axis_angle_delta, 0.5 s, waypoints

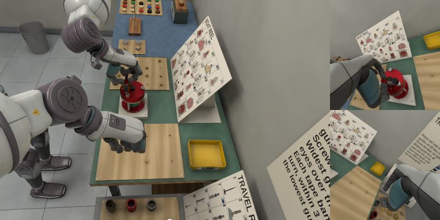R 601 -315 189, 0 0 -100, 100 -1 0, 11, tips 22 36 153, 23 80 155, 9 55 92. L 580 -2 143, 0 0 -100, -88 -47 0, 2, tips 23 -42 132, 29 -74 135, 9 -54 88. Base. Camera 643 -603 728, 11 62 -78, 99 -7 8

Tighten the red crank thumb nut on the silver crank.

right position: 0.0 0.0 0.0; gripper: 1.1; thumb: -0.1 0.0 0.0; index: 0.0 0.0 0.0; middle: 0.0 0.1 0.0
left position: 0.5 -0.1 0.1; rotation: 0.00 0.00 -1.00 50.8; gripper: 0.0; thumb: 0.3 -0.9 -0.3; index: -0.1 1.0 -0.4; middle: 0.0 0.0 -0.8
